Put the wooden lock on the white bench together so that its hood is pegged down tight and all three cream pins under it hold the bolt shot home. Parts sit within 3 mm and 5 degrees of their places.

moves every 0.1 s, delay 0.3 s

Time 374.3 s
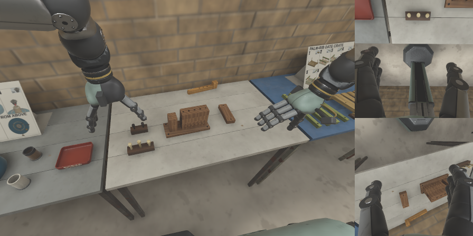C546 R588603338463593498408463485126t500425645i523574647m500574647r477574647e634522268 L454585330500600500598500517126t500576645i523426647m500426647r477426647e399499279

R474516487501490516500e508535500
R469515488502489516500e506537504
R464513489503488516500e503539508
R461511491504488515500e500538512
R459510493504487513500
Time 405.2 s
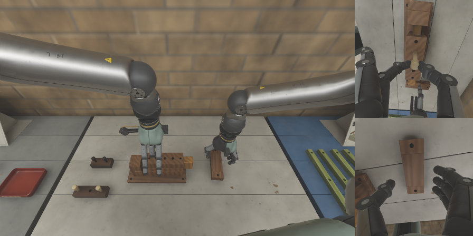C546 R546652335500600500600500491075t500453645i523545647m500545647r477546647e607544315 L479623325500600498500502600008t500514643i523416643m500489645r477411640e415520301

L499518499
L500510498
L499502499
hold
hold
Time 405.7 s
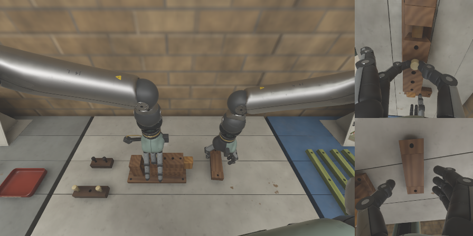C546 R546652335500600500600500491075t500453645i523545647m500545647r477546647e607544315 L479634325500600498500502600008t500514643i523416643m500489645r477411640e417527304

Lt500486494i500496498m500522489
Lt500495498i500499499m500508497
Lt500501500i500501500m500500501
Li500501501m500499500
Lt500501500i500503502
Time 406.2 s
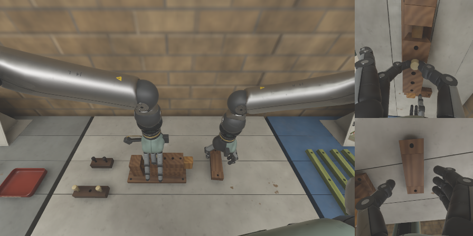C546 R546652335500600500600500491075t500453645i523545647m500545647r477546647e607544315 L479634325500600498500502600008t500514643i523415643m500489645r477411640e417527304

Lm500500499
Lt500503500i500497499m500496500r500498498
Lt500508500i500490494m500491500r500494496
Lt500510501i500492495m500490501
Lt500506501i500488492m500494501r500488491
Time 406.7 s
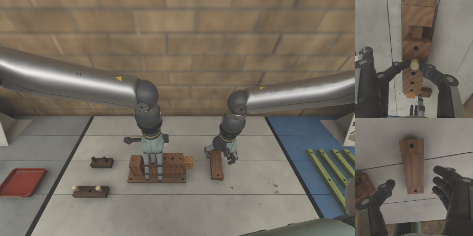C546 R546652335500600500600500491075t500453645i523545647m500545647r477546647e607544315 L479634325500600498500502600013t500516644i523418644m500486645r477411640e417527304

L500498499t500503501i500492494r500491493
L500490499t500502501i500489491r500493494
L497481498
L487476494i500492493r500496496
L476477488i500493494r500496496
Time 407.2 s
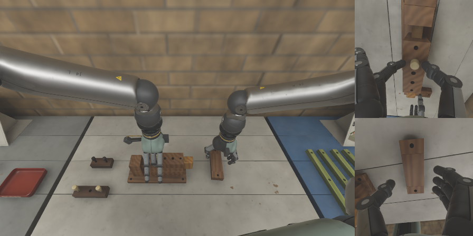C546 R546652335500600500600500491075t500453645i523545647m500545647r477546647e607544315 L479634325500600498500502600030t500524644i523406637m500477646r477402633e417527304

L462488485i500496496r500496496
L453500482501500500500i500496496e460497479
L451505482i500499499
L452505481i500499499
L453505481
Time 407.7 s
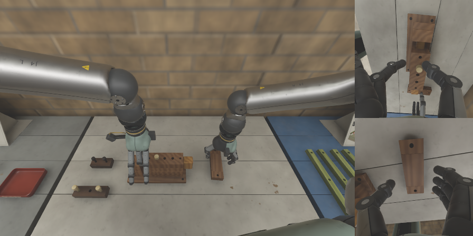C546 R546652335500600500600500491075t500453645i523545647m500545647r477546647e607544316 L466625320500600498500502600031t500525645i523399630m500477646r477402633e406521298

L452505481r500496496
L452505481e463506466
L452506481501500500500e465507463
L458511482e470512467
L465517485r500496496
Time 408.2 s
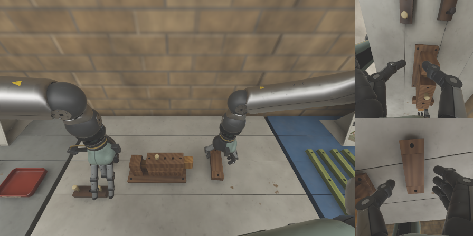C546 R546652335500600500600500491075t500453645i523545647m500545647r477546647e607544315 L440628311500600499500501600031t500525645i523398629m500477646r477402634e383523283

L476524490
L487527495e490526497
L495529497e496526505
L498530498r500496497e499525507
L500526499e499524506
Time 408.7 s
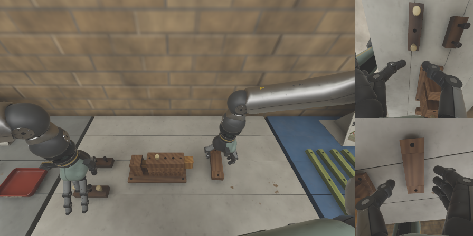C546 R546652335500600500600500491075t500453645i523545647m500545647r477546647e607544316 L422638304501600500500500600031t500525645i523398629m500477646r477403634e368531267

L501519499e500518505
R500499499 L500509499r500496496
hold
Lr500496497
Lr500498498
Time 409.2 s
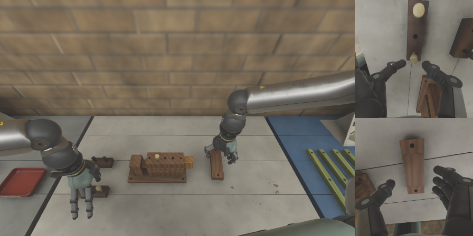C546 R546652335500600500600500491075t500453645i523545647m500545647r477546647e607544316 L421651303500600499500501600031t500525645i523398629m500477646r477401632e366543268

Lr500496496
L500500499r500498498
L500502499t500497500m500503500
L501507499t500493500m500506500
L501510499t500490500m500510500
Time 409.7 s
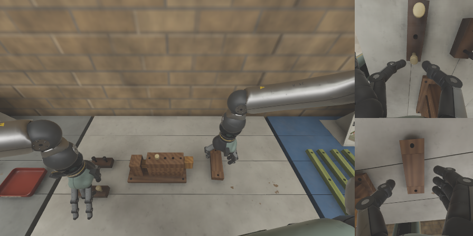C546 R546652335500600500600500491075t500453645i523545647m500545647r477546647e607544316 L420651303500600500500500600031t500525645i523398629m500477646r477398630e366544269

L500511499t500494499i500501501m500508498r500502502
L500508499t500499500i500499500m500500501r500500501e500508502
Lt500498500m500502500e500507501
Lt500489496i500503503m500515494r500502502
Lt500481492i500506505m500529486r500505504
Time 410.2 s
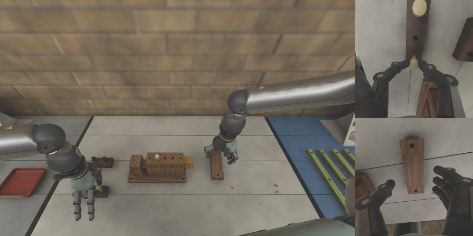C546 R546652335500600500600500491075t500453645i523545647m500545647r477546647e607544316 L421656303500600500500500600015t500518645i523398629m500485646r477398629e366546270

Lt500477489i500508506m500533481r500507506
Lt500479490i500507506m500531483r500507506
Li500506505r500506505
Lt500480491i500507504m500529484r500506505
Lt500481491i500506504m500529485
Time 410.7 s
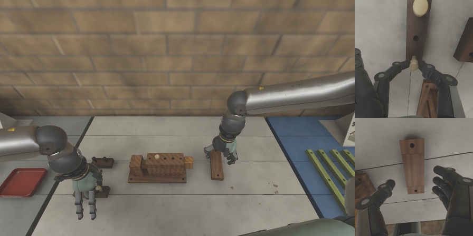C546 R546653335500600500600500491075t500453645i523545647m500545647r477546647e607544316 L421657303500600500500500600011t500516644i523403634m500487646r477402633e366548270

L501499499i500503502m500528485r500504502
Li500499499r500503502
Lt500482492m500528486r500504502
Lm500527486r500505503
hold
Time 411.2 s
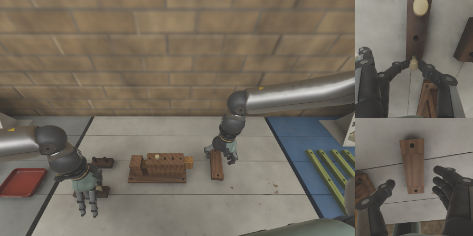C546 R546653335500600500600500491075t500453645i523545647m500545647r477546647e607544316 L421657303500600500500500600011t500515644i523414642m500487646r477411640e366548270

L501498500r500504502
L501489499
L500478499
L501464499r500503501
L505454500
L514452503r500503501
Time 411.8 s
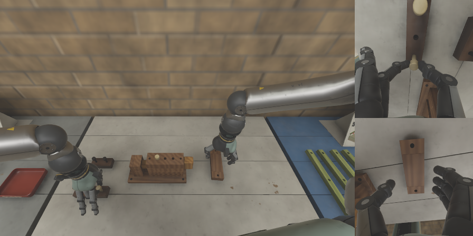C546 R546653335500600500600500491075t500453645i523545647m500545647r477546647e607544316 L421656303500600500500500600011t500516644i523416643m500487646r477417643e366548269

L523455507e517466515
L535465511e529462527
L543476514e535471534
L548482515499500500500
L549485515
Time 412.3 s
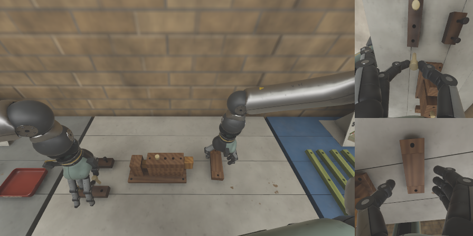C546 R546653335500600500600500491075t500453645i523545647m500545647r477546647e607544316 L427632305500600500500500600011t500515644i523416643m500487646r477421645e368535269

L549487515
L548487515500500500500
L548488514e544490525
L549487515
L549487516
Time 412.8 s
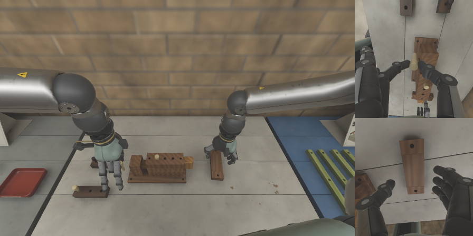C546 R546653335500600500600500491075t500453645i523545647m500545647r477546647e607544316 L452622313500600499500501600011t500515644i523416643m500487646r477421645e389523288

L547489516
L540496513
L530504509t500483492m500526487r500501500
L516511504500500499500
L505515501
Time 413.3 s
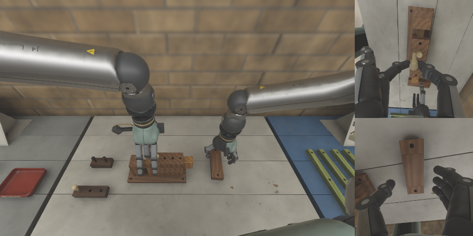C546 R546652335500600500600500491075t500453645i523545647m500545647r477546647e607544315 L479615322499600499500501600011t500515644i523416643m500487646r477421645e413519300

L499510499
L498503499
hold
hold
hold
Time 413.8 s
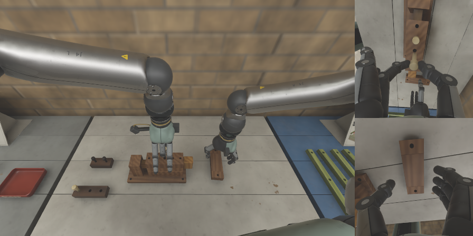C546 R546652335500600500600500491075t500453645i523545647m500545647r477546647e607544315 L487620325500600498500502600011t500515644i523416643m500487646r477423645e422523304

hold
L498499499
hold
hold
hold
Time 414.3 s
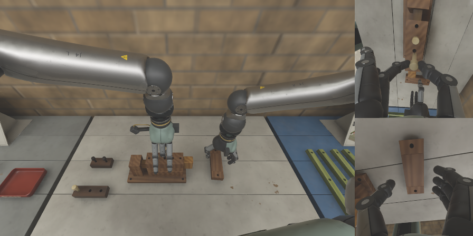C546 R546652335500600500600500491075t500453645i523545647m500545647r477546647e607544315 L487620325500600499500501600011t500515644i523416643m500487646r477422645e421523304

L498502499499500500500
L497505499498500499500
L498508499e500503502
L499509499
L499509498
L499511498
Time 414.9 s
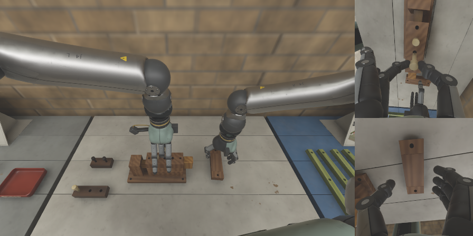C546 R546652335500600500600500491075t500453645i523545647m500545647r477546647e607544315 L486622325501600497500503600011t500515644i523416643m500487646r477422645e421524304

L499515499
L499519499
L499518498
L499514498
L499508498
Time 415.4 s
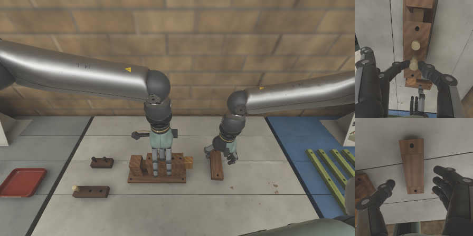C546 R546653335500600500600500491075t500453645i523545647m500545647r477546647e607544316 L486629325501600497500503600011t500515644i523416643m500487646r477422645e421527306

L499502499
hold
hold
Lt500487495i500496498m500521491
Lt500496498i500499499m500507497
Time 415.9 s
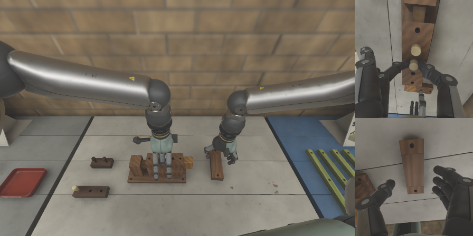C546 R546652335500600500600500491075t500453645i523545647m500545647r477546647e607544316 L486635325501600497500503600011t500515644i523416643m500486646r477422645e422531307

Lt500501500i500501500m500501500
Li500501501m500500499
Lt500501500i500503502m500500499
Lt500501500m500500499
Lt500504500i500497498m500497500r500495498
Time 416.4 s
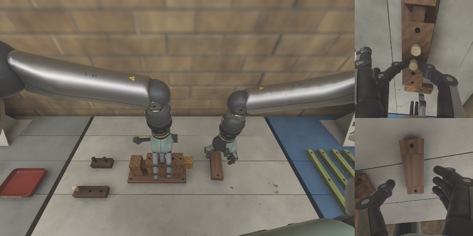C546 R546652335500600500600500491075t500453645i523545647m500545647r477546647e607544316 L486635325501600497500503600013t500516644i523416643m500485646r477422645e422531307

Lt500509501i500490494m500493500r500489495
Lt500511501m500492500r500483491
Lt500512501i500490493m500495500r500484490
Lt500511501i500491494r500488491
Lt500509501i500492494r500491493
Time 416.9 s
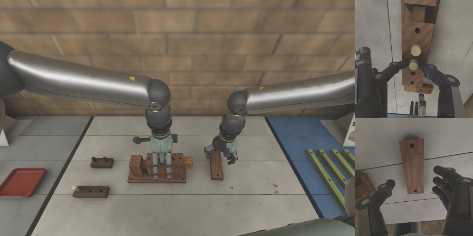C546 R546652335500600500600500491075t500453645i523545647m500545647r477546647e607544316 L486635325501600497500503600022t500519644i523412641m500480646r477415642e422531307

L500499499t500503501i500493494r500494495
L500489498t500497501
L497480498t500495500i500496497r500499499
L486475496r500498498
L473477492
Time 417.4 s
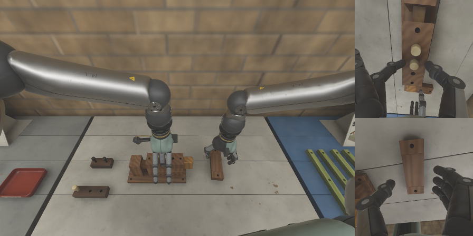C546 R546653335500600500600500491075t500453645i523545647m500545647r477546647e607544315 L486634325501600497500503600036t500530645i523400632m500477646r477398630e422531307

L460487489
L451498486t500499500e459495481
L448503486501501501500i500498498
L448503486
L448503486
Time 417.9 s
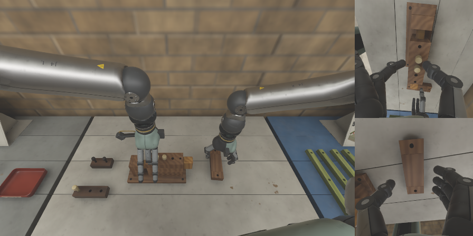C546 R545652335500600500600500491075t500453645i523545647m500545647r477546647e606544316 L473625322501600497500503600032t500526645i523399631m500477646r477399631e410525301

L449503486
L449503487
L448503487e463505465
L449504487501500500500e466505463
L450504487
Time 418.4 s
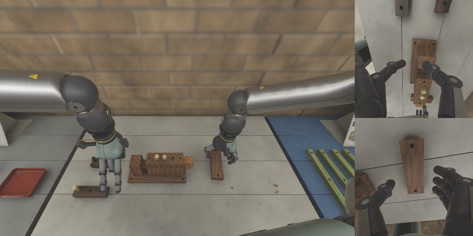C546 R546652335500600500600500491075t500453645i523545647m500545647r477546647e607544316 L445626315500600498501502600031t500526645i523399631m500477646r477399631e387526287

L448503486
L449504486
L451507487501499501500
L456512488
L467518491e490513479
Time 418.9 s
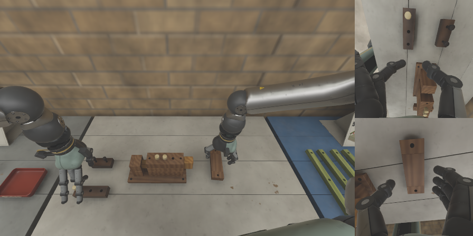C546 R546652335500600500600500491075t500453645i523545647m500545647r477546647e607544316 L417629308501600499501501600031t500526645i523399631m500477646r477399631e367531265

L479524493e495510491
L490527497
L496529498
L499526498e499516505
L500520498e499515504
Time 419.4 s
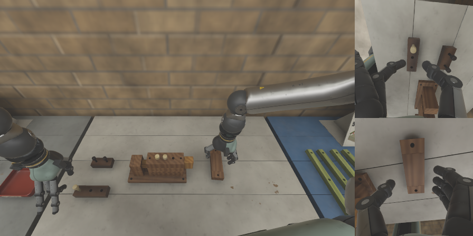C546 R546652335500600500600500491075t500453645i523545647m500545647r477546647e607544316 L399639304500600500500500600031t500526645i523399631m500477646r477399631e359539249

L500510498
hold
L501500499
hold
Lt500498500i500498498m500501501r500498498
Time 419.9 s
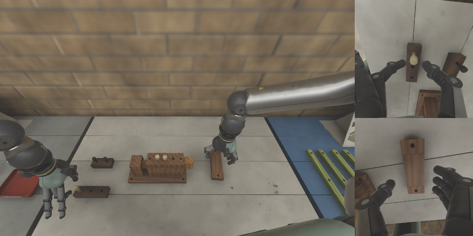C546 R546653335500600500600500491075t500453645i523545647m500545647r477546647e607544316 L398650303500600500500500600031t500526645i523399631m500477646r477399631e358546251

L501504500t500495500m500504501
L501508500t500492500m500508500
L501510499t500495500m500505500e500509503
L501509499t500495500m500506500e500511502
L501505498t500495500m500505500
Lt500494498i500498498m500509497r500498498
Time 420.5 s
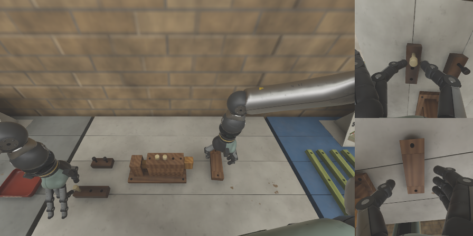C546 R546653335500600500600500491075t500453645i523545647m500545647r477546647e607544316 L398653304500600500500500600022t500521645i523400631m500481647r477400631e358547252

Lt500486495i500501501m500521491r500501501
Lt500479490i500504503m500531483r500504503
Lt500481491i500506505m500529485r500506505
Li500507505m500527486r500507505
Lt500483493i500507505m500526487r500507505
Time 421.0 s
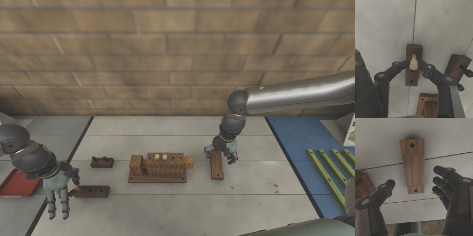C546 R546652335500600500600500491075t500453645i523545647m500545647r477546647e607544316 L398654303500600500500500600012t500516645i523401632m500486646r477401633e358549252

Lt500484493i500506504m500525488
L501500500i500506504r500506504
L502500500i500506503m500524488r500505503
Li500505503
Lt500485494i500504502m500524489r500503502
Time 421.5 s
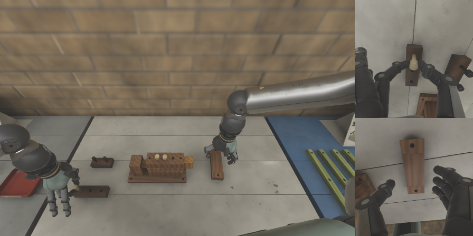C546 R546652335500600500600500491075t500453645i523545647m500545647r477546647e607544316 L398654303500600500500500600012t500515644i523410639m500486646r477410639e358549252

Li500504502r500503501
hold
L500493499
L501483499i500503501m500523489r500504502
L502469500t500485494i500503501r500505502
L503455499500501500500i500503501m500522490
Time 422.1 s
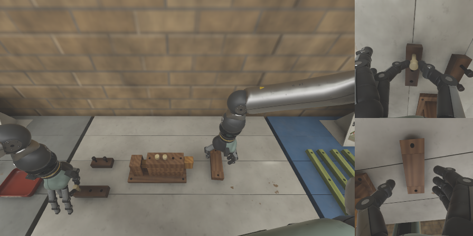C546 R546652335500600500600500491075t500453645i523545647m500545647r477546647e607544316 L399654303500600500500500600012t500516644i523418643m500486646r477417643e358549252

L510450501t500486494
L522453504e508472513
L535463508e516466527
L546474511e522469538
L552484511e528470543
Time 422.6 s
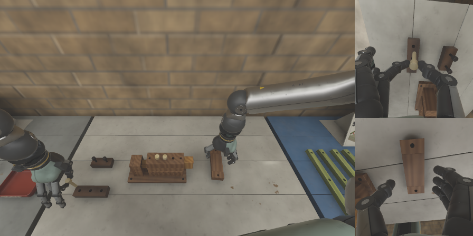C546 R546652335500600500600500491075t500453645i523545647m500545647r477546647e607544316 L400639304500600500500500600012t500516644i523422645m500486646r477422645e358543249

L553489511e532473544
L553490510e534481542
L554490510e535486540
L553491510e537489537
L554490511e540490535
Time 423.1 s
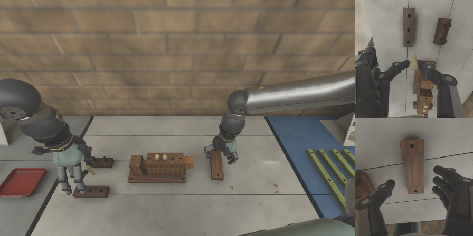C546 R546652335500600500600500491075t500453645i523545647m500545647r477546647e607544316 L424623310499600500500500600012t500516644i523422645m500486646r477422645e370526267

L554490511e542491533
L554490510499500499500e543493530
L553490510e544494527
L552491511m500521490e546496523
L552491511e547496520
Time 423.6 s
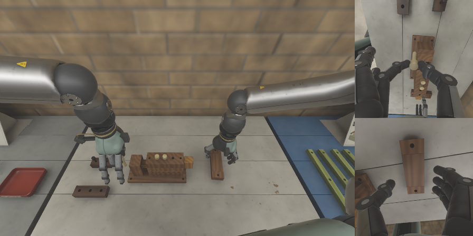C546 R546652335500600500600500491075t500453645i523545647m500545647r477546647e607544316 L454618316499600500501500600012t500516644i523422645m500486646r477422645e391519288

L553490511
L548493510
L539501507
L526509505
L511515502
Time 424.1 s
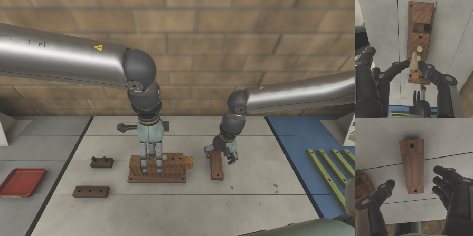C546 R546652335500600500600500491075t500453645i523545647m500545647r477546647e607544316 L483613322500600499500501600012t500516644i523422645m500486646r477422645e417516300

L501514500
hold
L499501498
hold
hold
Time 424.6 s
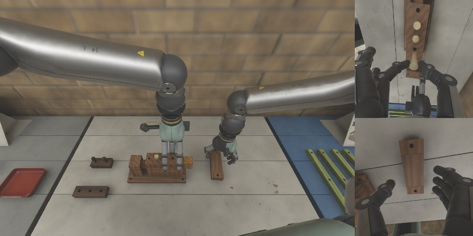C546 R545652335500600500600500491075t500453645i523545647m500545647r477546647e606544316 L495618325500600498500502600012t500516644i523422645m500486646r477422645e429520304

hold
hold
L497499499
L497499498
hold
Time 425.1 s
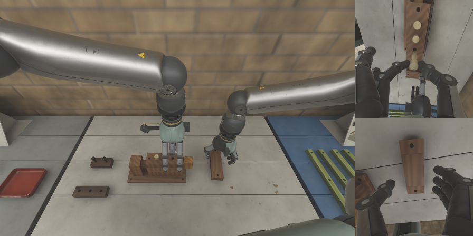C546 R546652335500600500600500491075t500453645i523545647m500545647r477546647e606544316 L495618325500600499501501600012t500516644i523422645m500486646r477422645e429521304

hold
hold
L499503500499500500500
L498506500
L498508500
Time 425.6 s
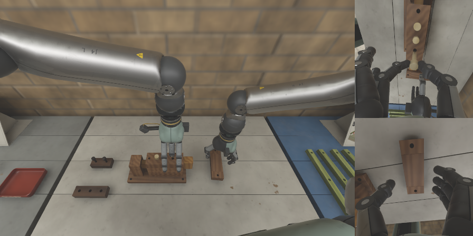C546 R546652335500600500600500491075t500453645i523545647m500545647r477546647e607544316 L495618325500600499501501600012t500516644i523422645m500486646r477422645e428520304

L499509499
L500511498
L499513499
L499518499
L499521499
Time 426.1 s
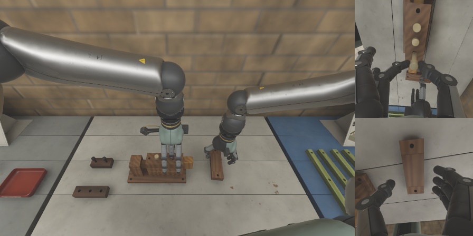C546 R546652335500600500600500491075t500453645i523545647m500545647r477546647e607544315 L495623325500600498501502600012t500516644i523422645m500486646r477422645e429523305

L499520499e505511504
L499516499
L500509499
hold
hold
